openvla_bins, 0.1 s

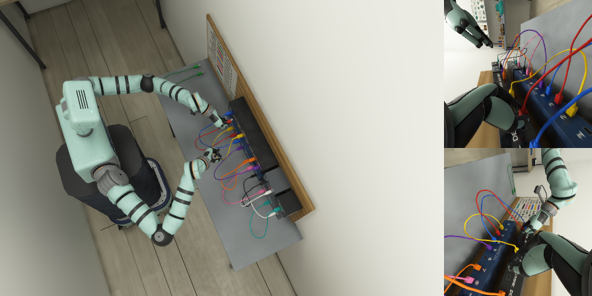R -10 43 1527, 69 22 69, -4 -94 34, 0, tips 13 32 105, 14 47 105, 5 36 63. L 24 -124 1632, 63 -2 77, -43 -84 32, 3, tips 15 -29 104, 13 -51 105, 6 -38 52. Base. Camera 2576, 2 -35 -94

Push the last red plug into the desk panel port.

128 128 128 128 128 128 0 128 128 128 128 128 128 128 128 128 128 127 129 129 125 133 0 128 128 128 128 128 128 128 128 128 128 128 128
